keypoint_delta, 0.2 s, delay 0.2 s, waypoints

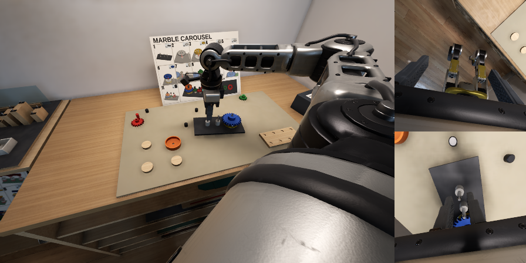R 44 356 440, 1 100 1, -7 0 100, 25. L -288 116 21, 0 100 0, 70 0 72, 110. Base. Head -46 46. Camera 1230, 0 72 70, 100 0 0

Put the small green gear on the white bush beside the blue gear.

R531474541518498506511499496 L500500500 B500500500 E502500
